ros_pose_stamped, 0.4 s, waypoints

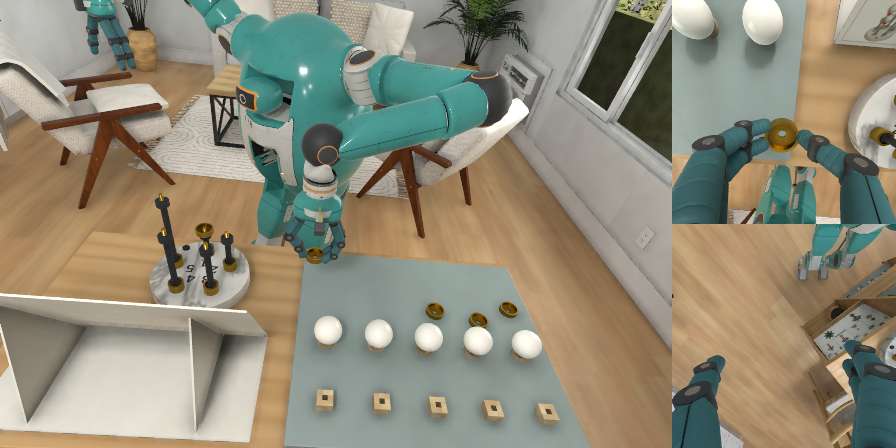R 353 -305 326, 0 0 -100, 0 100 0, 126, tips 0 -75 146, 12 74 147, -12 74 147. L 371 379 117, 1 1 -100, 61 -79 0, 28, tips 0 23 145, 12 -22 146, -12 -23 146. Base. Camera 833 721 646, -66 -43 -62, -60 79 10
right_pose: {position: {x: 0.3527, y: -0.3045, z: 0.3258}, orientation: {x: 0.000, y: 1.000, z: 0.000, w: 0.002}}
right_gripper: {position: 0.1261}
right_thumb: {thumb_x: 0.0000, thumb_y: -0.0749, thumb_z: 0.1456}
right_index: {index_x: 0.0115, index_y: 0.0737, index_z: 0.1467}
right_middle: {middle_x: -0.0115, middle_y: 0.0737, middle_z: 0.1467}
left_pose: {position: {x: 0.3709, y: 0.3793, z: 0.1173}, orientation: {x: -0.946, y: -0.324, z: -0.005, w: 0.002}}
left_gripper: {position: 0.0279}
left_thumb: {thumb_x: 0.0000, thumb_y: 0.0225, thumb_z: 0.1446}
left_index: {index_x: 0.0115, index_y: -0.0218, index_z: 0.1457}
left_middle: {middle_x: -0.0115, middle_y: -0.0233, middle_z: 0.1458}
base: {forward: 0.0000, left: 0.0000, turn_left: 0.000}

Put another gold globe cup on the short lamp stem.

right_pose: {position: {x: 0.3529, y: -0.3046, z: 0.3254}, orientation: {x: 0.001, y: 1.000, z: 0.001, w: 0.001}}
right_index: {index_x: 0.0115, index_y: 0.0736, index_z: 0.1468}
right_middle: {middle_x: -0.0115, middle_y: 0.0736, middle_z: 0.1468}
left_pose: {position: {x: 0.4352, y: 0.2640, z: 0.1646}, orientation: {x: -0.957, y: -0.289, z: -0.003, w: 0.001}}
left_gripper: {position: 0.0128}
left_thumb: {thumb_x: 0.0000, thumb_y: 0.0101, thumb_z: 0.1402}
left_index: {index_x: 0.0115, index_y: -0.0119, index_z: 0.1427}
left_middle: {middle_x: -0.0115, middle_y: -0.0123, middle_z: 0.1428}
